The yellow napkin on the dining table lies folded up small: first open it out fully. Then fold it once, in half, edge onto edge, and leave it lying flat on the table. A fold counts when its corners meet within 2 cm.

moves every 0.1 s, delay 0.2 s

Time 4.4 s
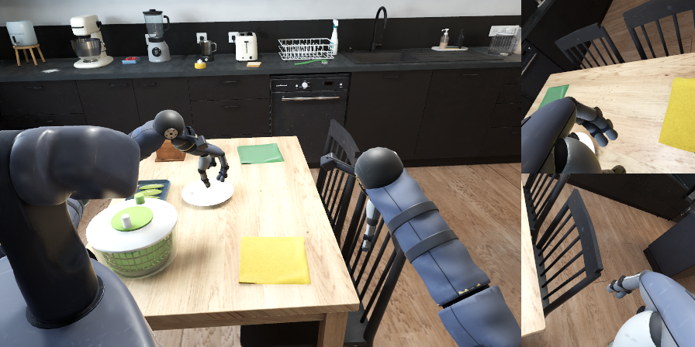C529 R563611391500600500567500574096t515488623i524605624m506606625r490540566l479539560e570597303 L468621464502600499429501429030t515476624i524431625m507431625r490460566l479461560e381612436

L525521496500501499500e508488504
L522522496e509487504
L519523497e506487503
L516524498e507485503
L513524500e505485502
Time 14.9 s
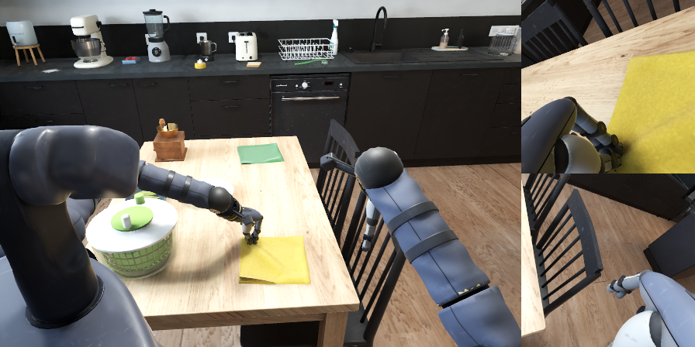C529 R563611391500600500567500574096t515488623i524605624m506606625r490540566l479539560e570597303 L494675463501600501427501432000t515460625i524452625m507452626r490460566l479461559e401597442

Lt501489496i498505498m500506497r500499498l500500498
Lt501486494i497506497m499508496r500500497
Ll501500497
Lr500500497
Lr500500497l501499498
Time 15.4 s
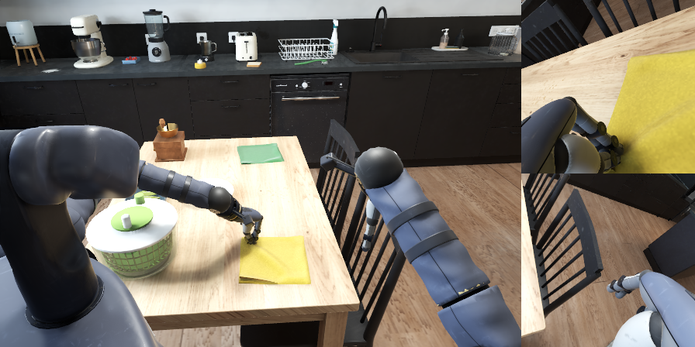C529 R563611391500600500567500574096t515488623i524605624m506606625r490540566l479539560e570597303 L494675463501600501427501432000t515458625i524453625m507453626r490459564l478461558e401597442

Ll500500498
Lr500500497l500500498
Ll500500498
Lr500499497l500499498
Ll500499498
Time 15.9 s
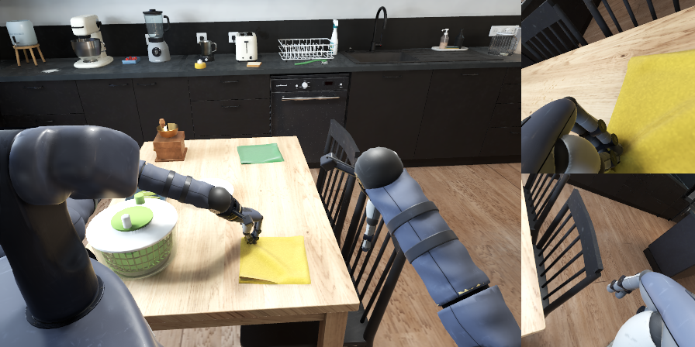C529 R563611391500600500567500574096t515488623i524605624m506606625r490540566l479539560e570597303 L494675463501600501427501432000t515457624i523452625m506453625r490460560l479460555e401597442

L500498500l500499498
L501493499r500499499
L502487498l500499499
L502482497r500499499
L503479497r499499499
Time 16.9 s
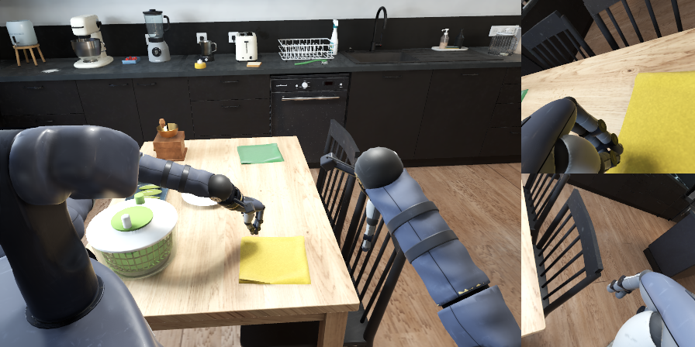C529 R563611391500600500567500574096t515488623i524605624m506606625r490540566l479539560e570597303 L495665461501600501427502432000t515457624i524451625m506453625r490458556l478458551e400592441

L500500500r500501504l500501503
Lt500498499i499501499r500501504l500501503
Lt500495498i499503499m500502499r500500502l501500501
L500500500500496500500t500498499i500501500m499499500e503497500
L500500500500490500500t500508500i501492501m500490501r500500501l500500501e507496500
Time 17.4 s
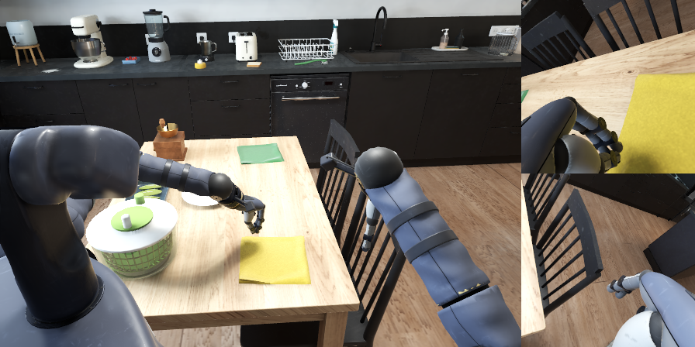C529 R563611391500600500567500574096t515488623i524605624m506606625r490540566l479539560e570597303 L496664461501600501427501432000t515457624i524449625m507450625r490459562l478460556e400592441

L499500500500485500500t500519501i501485501m500485501r500500502l500500502
L498501500500483500500t500520500i501483500m500483500
L498502500500483500500t499515500i499486499m500486500r500500502
L498504500500483500500i499492499
L499504500500483501500t500503500
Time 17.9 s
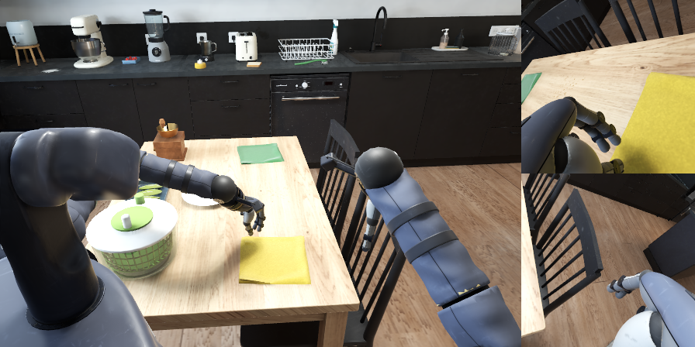C529 R563611391500600500567500574096t515488623i524605624m506606625r490540566l479539560e570597303 L495664461501600501439501421014t516468625i525439626m506439626r490459565l479461559e403591442

L499504500500483501500
L498506500500483500500
L497507500500483500500
L497508500500483501500e516502499
L498509500500483501500e516503499
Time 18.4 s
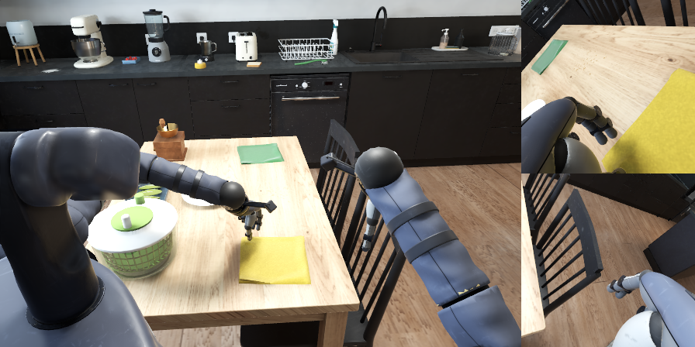C529 R563611391500600500567500574096t515488623i524605624m506606625r490540566l479539560e570597303 L494666461500600501470501405036t515479624i524428625m506428625r490459566l479460559e409594442

L498512500500487500500e512506499
L498516500500493500500e507508500
L499516500e506508499
L500512500e501505500
L499508500
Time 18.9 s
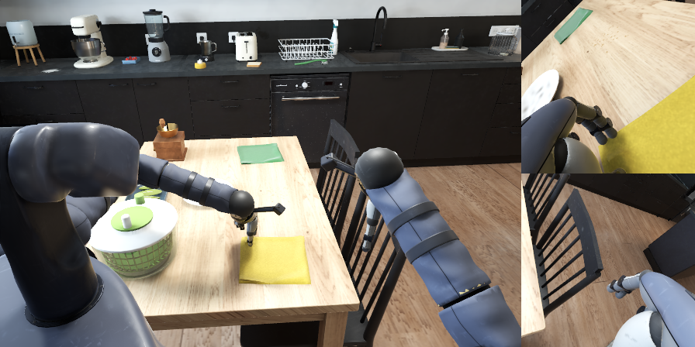C529 R563612391500600500567500574096t515488623i524605624m506606625r490540566l479539560e570597303 L493672461500600501495501400036t515479624i524428625m506428625r490459566l479460559e416597441

hold
Li500499500
hold
hold
L499501499
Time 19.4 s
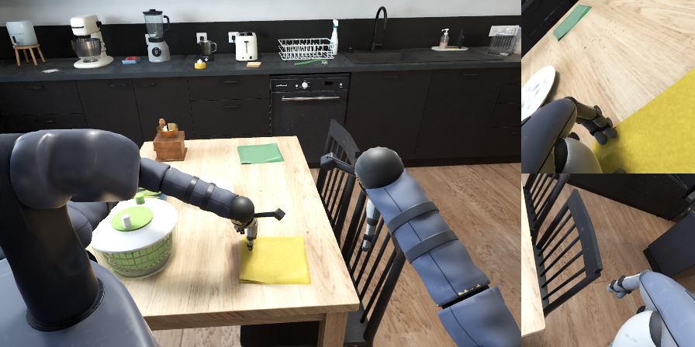C529 R563611391500600500567500574096t515488623i524605624m506606625r490540566l479539560e570597304 L493676461500600501495501400036t515479624i524428625m506428625r490459566l479460559e416598441

L499500500
hold
L500500500
Li499499501
hold
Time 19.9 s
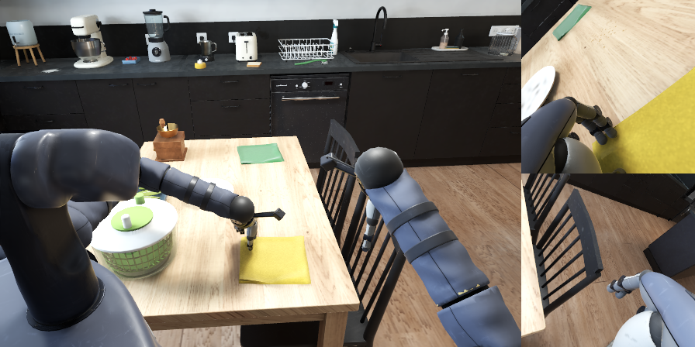C529 R563611391500600500567500574096t515488623i524605624m506606625r490540566l479539560e570598304 L493675461500600501495501400036t515479624i524428625m506428625r490459566l479460559e416598441

hold
Lt500496500i500506500m500505500
hold
Lt500496500i501507499m500505500
Lt500497500i500507499m500505500
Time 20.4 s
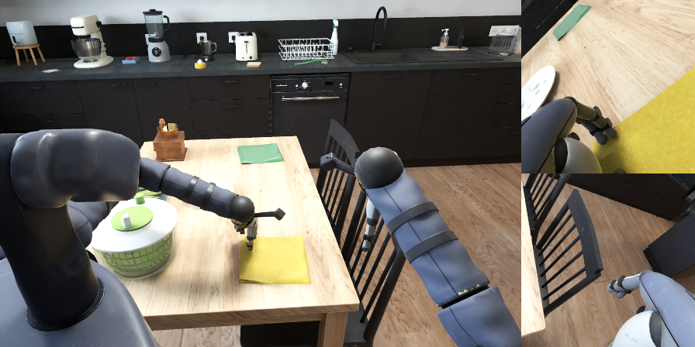C529 R563611391500600500567500574096t515488623i524605624m506606625r490540566l479539560e570598304 L493675461500600501495501400035t515478624i523428626m506428625r490459566l479460559e416598441

Lt500497500i500506500m500505500
Lt500497500m500505500
Lt500496500i500505500m500505500
Lt500496500i500506500m500505500
Lt500496500i500506500m500505500
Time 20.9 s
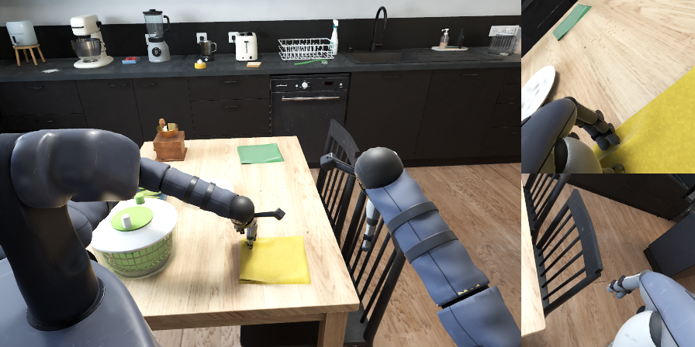C529 R563611391500600500567500574096t515488623i524605624m506606625r490540566l479539560e570598304 L493675461500600501495501400021t515473624i524438626m506437625r490459566l479460559e416598441

Lt499496500i500506500m500505500
Lt499496500i500506500m500505500
Lt500496500i500506499m500505500
Lt500495500i500507499m500506500
Lt500495500m500506500
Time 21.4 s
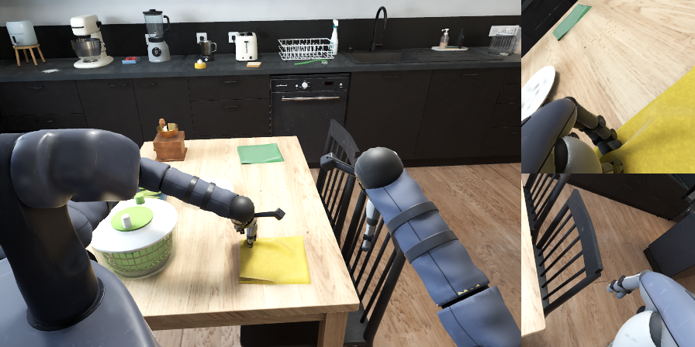C529 R563611391500600500567500574096t515488623i524605624m506606625r490540566l479539560e570598304 L493675461500600501495501400007t515467624i524446626m506444626r490459566l479460559e416598441

Lt500495500m500506500
Lt500494500
Lt500493499
hold
Lt501490497i499503499m499506497r500500499
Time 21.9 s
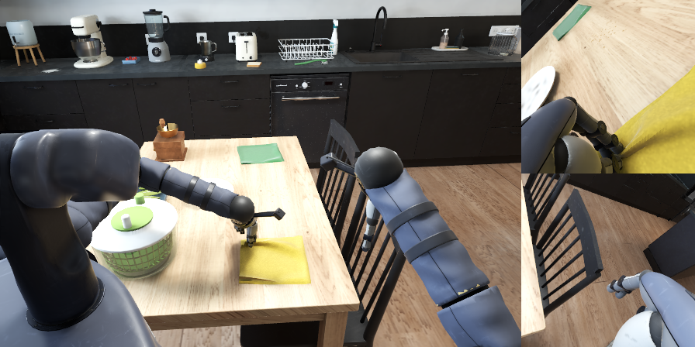C529 R563611391500600500567500574096t515488623i524605624m506606625r490540566l479539560e570598304 L493675461500600501495501400000t515464625i524452625m507451626r490459566l479460559e416598441

Lt501485495i498505498m499508496r500500497l500500498
Lt502481493i497507497m498510494
Li497507497r500500497l501500497
Lm499510495r500500497
Ll501499498
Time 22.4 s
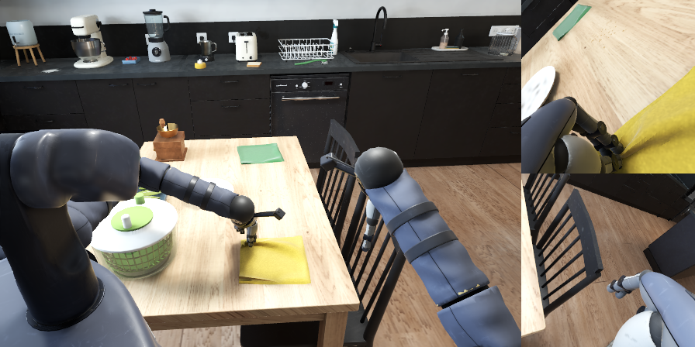C529 R563611391500600500567500574096t515488623i524605624m506606625r490540566l479539560e570598304 L493675461500600501495501400000t515463625i524452625m506451627r490459564l478460558e416598441

Lr500500497l500500498
Ll500500498
Lr500500497l500500498
Ll500499498
Lr500499497l500499498
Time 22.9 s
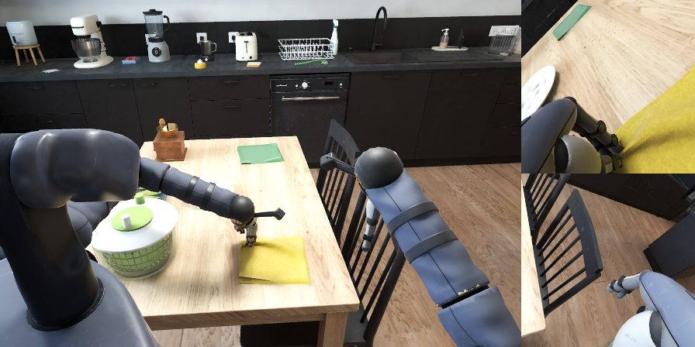C529 R563611391500600500567500574096t515488623i524605624m506606625r490540566l479539560e570598304 L493675461500600501495501400000t516462625i524451625m506452626r490460560l479460554e416598441

hold
Ll500499499
Lr499499499l500499499
hold
Lr500498499
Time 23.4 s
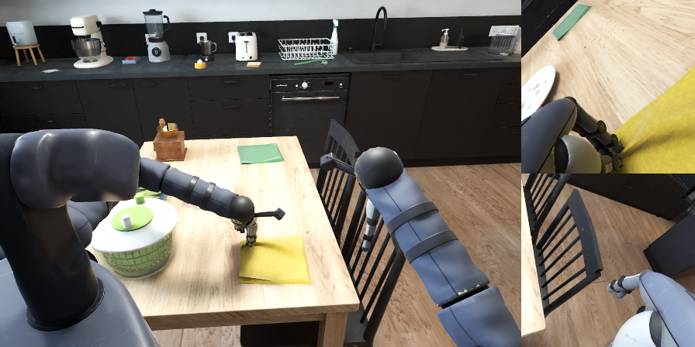C529 R563611391500600500567500574096t515488623i524605624m506606625r490540566l479539560e570598304 L493675461500600501495501400000t516462625i524451625m506452626r490459557l478459552e416598441

hold
hold
hold
hold
hold
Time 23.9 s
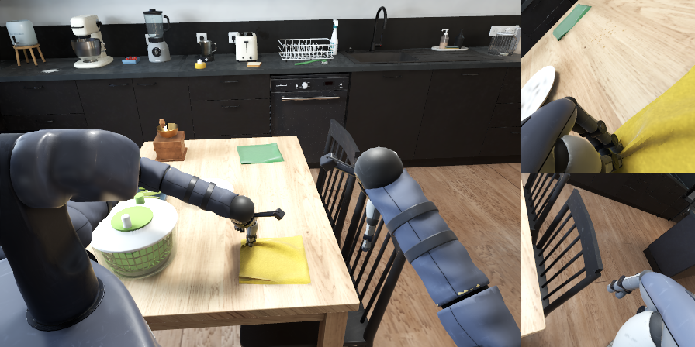C529 R563611391500600500567500574096t515488623i524605624m506606625r490540566l479539560e570598304 L493675461500600501495501400000t516462625i524451625m506452626r490457556l478458551e416598441

hold
hold
L500497500
L501492499
L501487499
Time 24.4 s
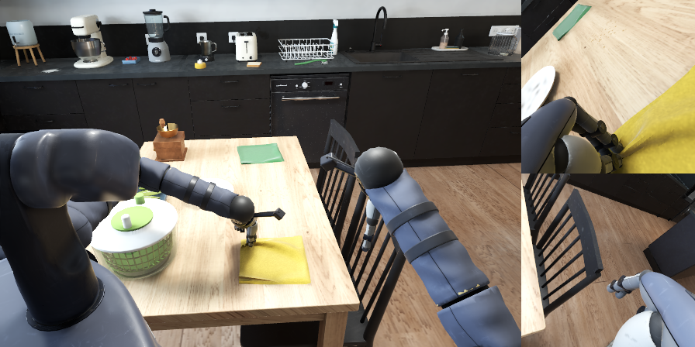C529 R563611391500600500567500574096t515488623i524605624m506606625r490540566l479539560e570598304 L493675461500600501495501400000t516462625i524451625m506452626r490457556l478458551e416598441

L502484499
L502483499
L501484498
L501490499
hold
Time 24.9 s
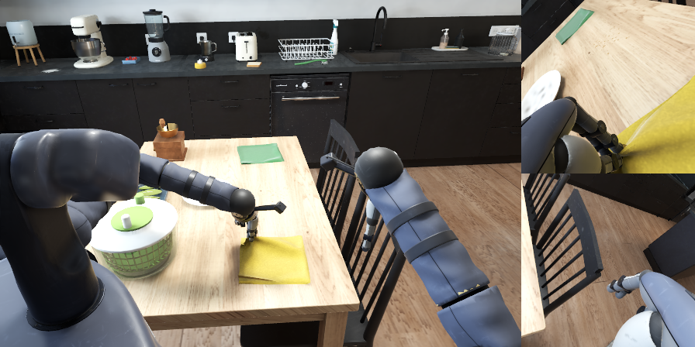C529 R563611391500600500567500574096t515488623i524605624m506606625r490540566l479539560e570598304 L494669461500600501495501400000t516462625i524451625m506452626r490457556l478458551e416595441

hold
L500500500
hold
hold
hold
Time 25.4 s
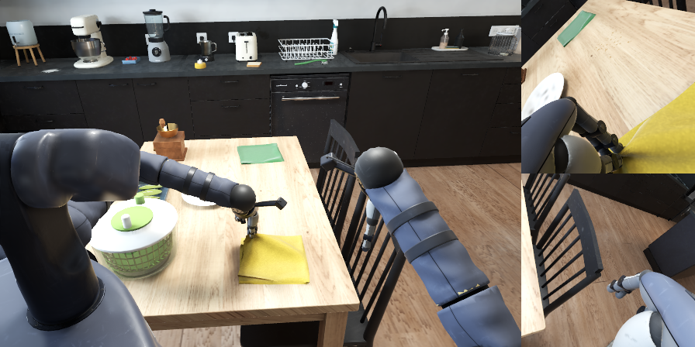C529 R563611391500600500567500574096t515488623i524605624m506606625r490540566l479539560e570598304 L494666461500600501495501400000t516462625i524451625m506452626r490457556l478458551e415594441

hold
hold
hold
hold
hold
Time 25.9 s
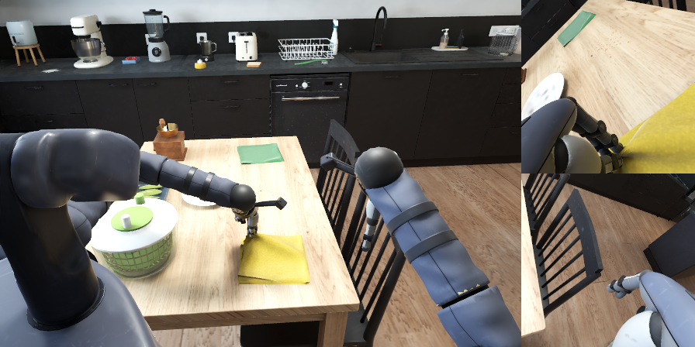C529 R563611391500600500567500574096t515488623i524605624m506606625r490540566l479539560e570598304 L494666460500600501495501400000t516462625i524451625m506452626r490457556l478458551e415594441

hold
hold
hold
hold
hold
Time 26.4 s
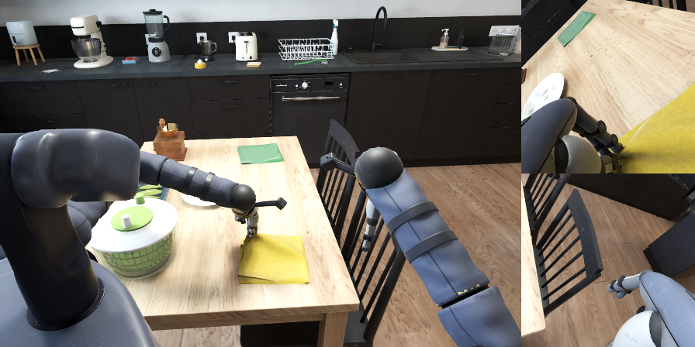C529 R563611391500600500567500574096t515488623i524605624m506606625r490540566l479539560e570598304 L494666460500600501495501400000t516462625i524451625m506452626r490457556l478458551e415594441

hold
hold
hold
hold
hold
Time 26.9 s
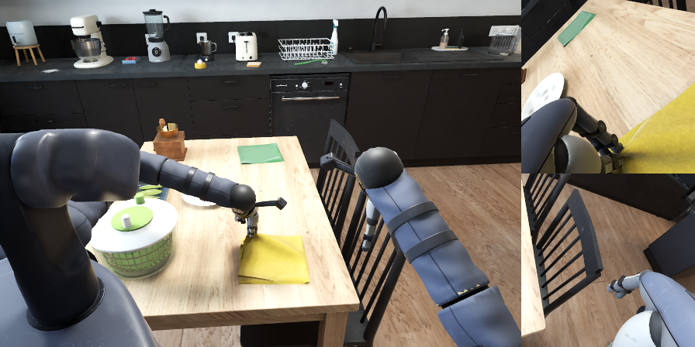C529 R563611391500600500567500574096t515488623i524605624m506606625r490540566l479539560e570598304 L494666460500600501495501400000t516462625i524451625m506452626r490457556l478458551e415594441

hold
hold
hold
hold
hold
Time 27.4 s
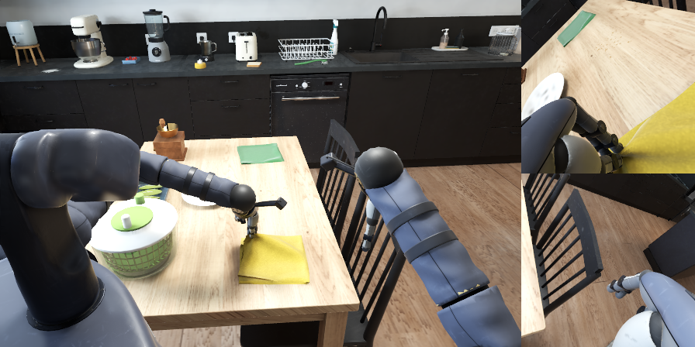C529 R563611391500600500567500574096t515488623i524605624m506606625r490540566l479539560e570598304 L494666460500600501495501400000t516462625i524451625m506452626r490457556l478458551e415594441

hold
hold
hold
hold
hold
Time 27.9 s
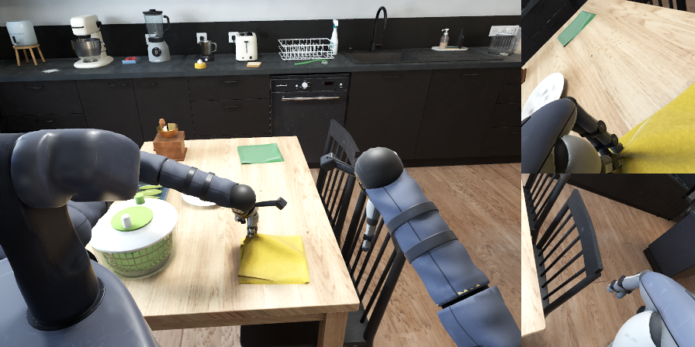C529 R563611391500600500567500574096t515488623i524605624m506606625r490540566l479539560e570598304 L494666460500600501495501400000t516462625i524451625m506452626r490457556l478458551e415594441

hold
hold
hold
hold
hold
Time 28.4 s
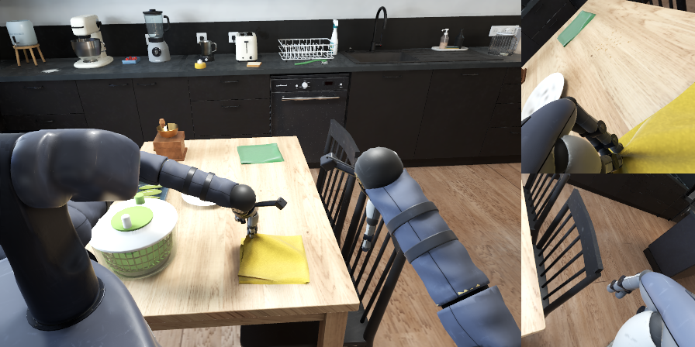C529 R563611391500600500567500574096t515488623i524605624m506606625r490540566l479539560e570598304 L494666460500600501495501400000t516462625i524451625m506452626r490457556l478458551e415594441

hold
hold
hold
hold
hold
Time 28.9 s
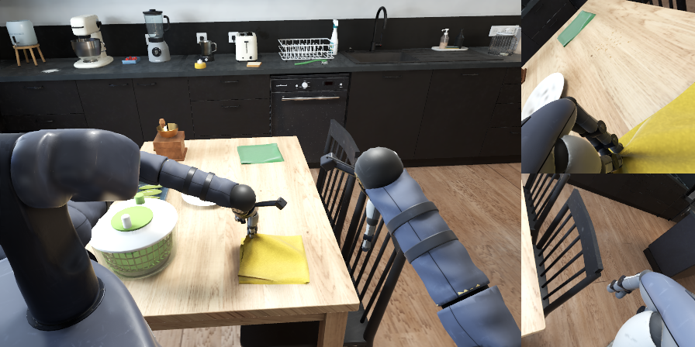C529 R563611391500600500567500574096t515488623i524605624m506606625r490540566l479539560e570598304 L494666460500600501495501400000t516462625i524451625m506452626r490457556l478458551e415594441

hold
hold
hold
hold
L499506500
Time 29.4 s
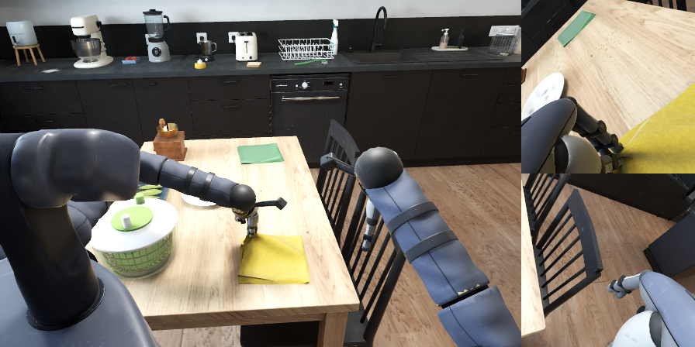C529 R563611391500600500567500574096t515488623i524605624m506606625r490540566l479539560e570598304 L494666460500600501495501400000t516462625i524451625m506452626r490457556l478458551e415594441

L498514501e502504500
L497518502e502505500
L498515502
L499510501
hold
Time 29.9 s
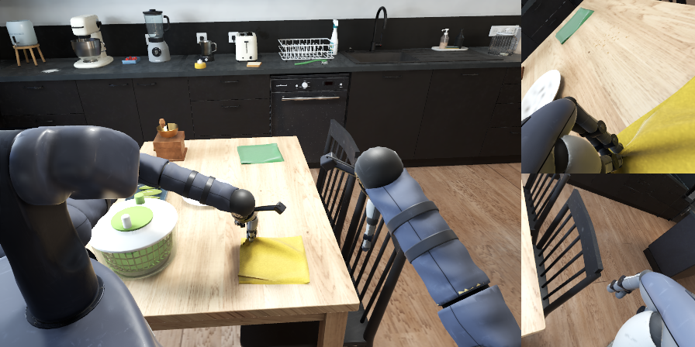C529 R563611391500600500567500574096t515488623i524605624m506606625r490540566l479539560e570597303 L493671461500600501495501400000t516462625i524451625m506452626r490457556l478458551e416596441

hold
hold
Lt501485495i498505498m499506496r499500501l500500501
Lt500497498i500494501m500494499r499500503
Lt499511499i501484501m500483500r500502507l500501504
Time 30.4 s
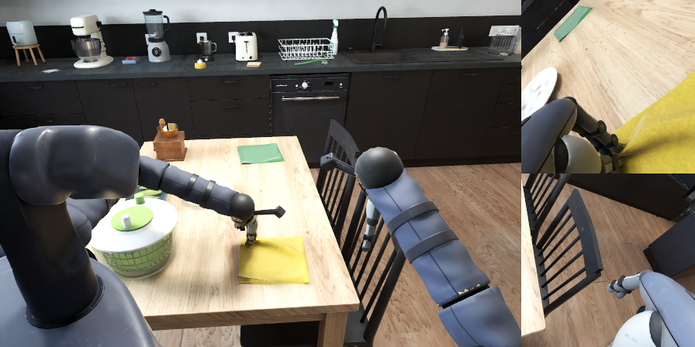C529 R563611391500600500567500574096t515488623i524605624m506606625r490540566l479539560e570597303 L493673461500600501495501400000t516462625i524451625m506452626r490457556l478458551e416597441

Lt499516500i500482501m500480500r500503508l501502505
Lt499517500i500485500m500483500
Lt500509500i499490499r500501503
Lr500500502l500500502
hold
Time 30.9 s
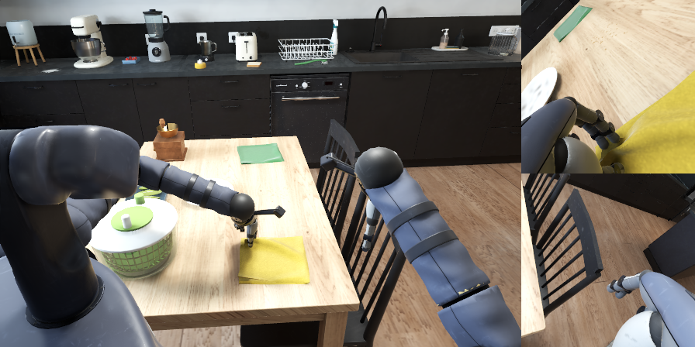C529 R563611391500600500567500574096t515488623i524605624m506606625r490540566l479539560e570597303 L493673461500600501495501400027t515475625i524433626m506432626r490460564l478460556e416597441

Ll500500502
hold
hold
Ll501501501
hold
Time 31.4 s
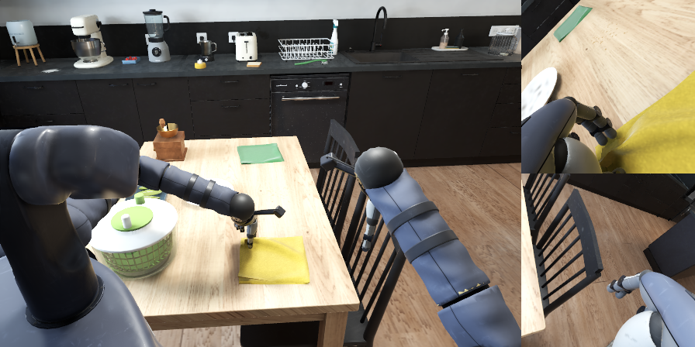C529 R563611391500600500567500574096t515488623i524605624m506606625r490540566l479539560e570597303 L493673461500600501495501400035t515478624i523428625m506429625r490460566l478460558e416597441

hold
L496500501t500492500i500508500m500509500
L494500501t500488500i500511500m500511500
Lt500496500i500503500m500502500
L499499500t501494499i500502500m500502499r500500499l500500499
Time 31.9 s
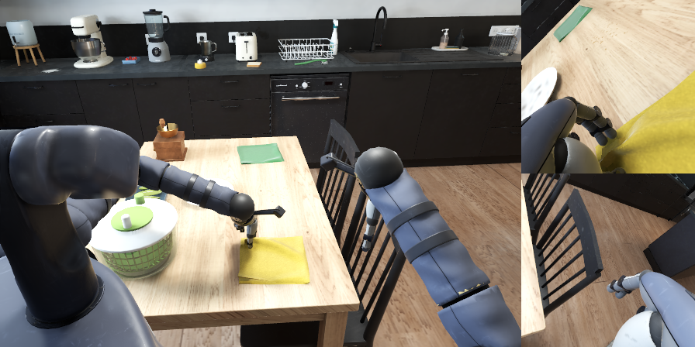C529 R563611391500600500567500574096t515488623i524605624m506606625r490540566l479539560e570597303 L493673461500600501495501400035t515478624i523429625m506429625r490460566l479461559e415597441

Lt500498500i500503500m500503500r501500500l500500501
Lt500498499i500502499m500503499r500500499l500499500
Lt500494498i500505498m500505498r500500498l500500499
Lt499500500i500501500m500501500r499500500l501500500
Lt500496499i500503500m500502500r500500499l500500499
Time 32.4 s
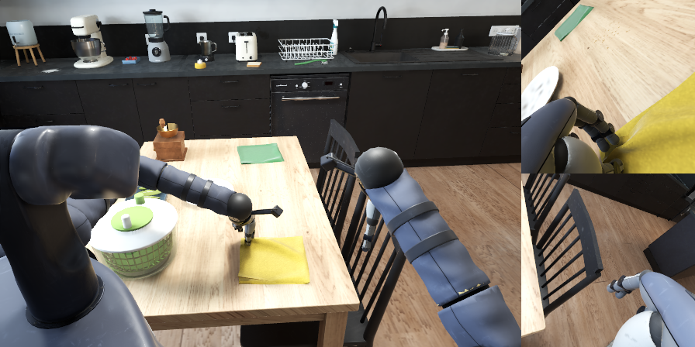C529 R563611391500600500567500574096t515488623i524605624m506606625r490540566l479539560e570597303 L491673461500600501495501400015t515468624i523438625m506439625r490460566l479461560e414597442

Lt501492498i499504499m500504499r500499498l500500498
Lt500500501i500502501m500503501r500500501l500500501
Lt500501502i500502501m500503501
L499499500t499502502m500503501
Lt500498501i500505500m500505500
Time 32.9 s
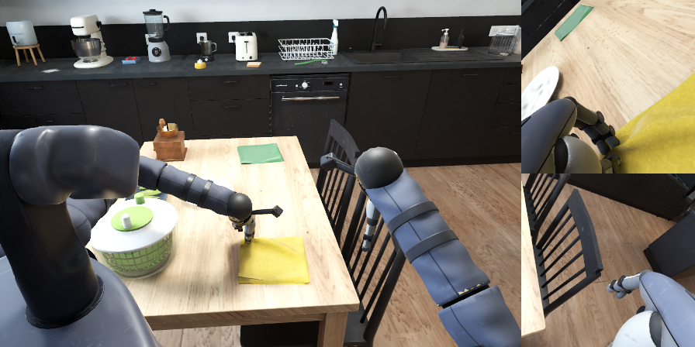C529 R563611391500600500567500574096t515488623i524605624m506606625r490540566l479539560e570597303 L491673461500600501495501400003t516461622i523443624m506443624r490460564l479461558e414597442

L500499500t500495500i500505500m500505500
Lt500495500i500505500m500505500
Lt500495500i500506500m500505500
Lt500494499i500506499m500505499
Lt500492499m500505499
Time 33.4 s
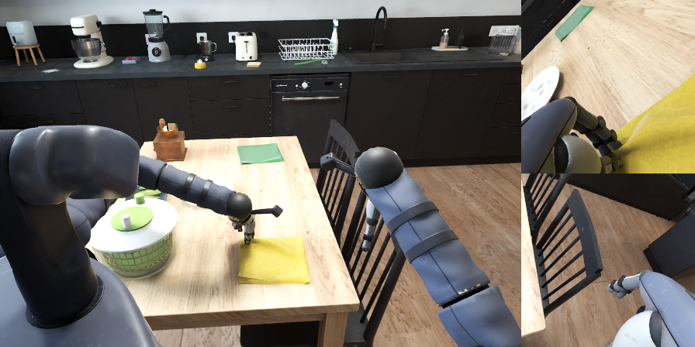C529 R563611391500600500567500574096t515488623i524605624m506606625r490540566l479539560e570597303 L491673461500600501495501400000t515461625i523447626m506448626r490460566l479461560e414597442

Lt500494498i499502499
Lt501487496i498505498m499507496r500500498l500500498
Lt501481493i498508497m498510494r500500497l501500497
Lt502479492i498507497
Lt502480493m499510495r500500497l501499497
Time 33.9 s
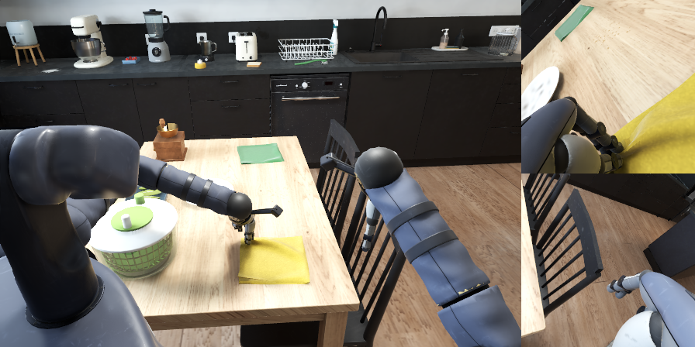C529 R563611391500600500567500574096t515488623i524605624m506606625r490540566l479539560e570597303 L491673461500600501495501400000t515462626i524451625m507450627r490460566l479461560e414597442

Lt502480493r500500497
Ll500500498
L500497499r500500497l500500498
L501493499l500500498
L502489499r500499497l500499498
